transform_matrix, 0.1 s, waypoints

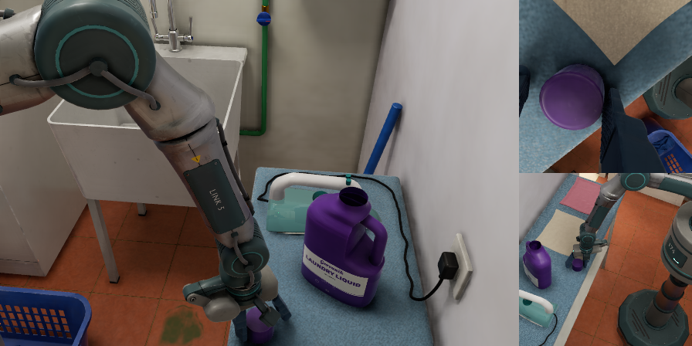R 528 -210 22, 0 0 -100, -97 25 0, 75. Camera 257 -583 808, 48 59 -65, 77 -63 0
matrix: -0.254 -0.967 0.003 0.528 -0.967 0.254 -0.002 -0.210 0.001 -0.003 -1.000 0.022; gripper: 0.075

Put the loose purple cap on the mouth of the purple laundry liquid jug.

matrix: -0.258 -0.966 0.003 0.530 -0.966 0.258 0.003 -0.211 -0.004 -0.002 -1.000 0.021; gripper: 0.041
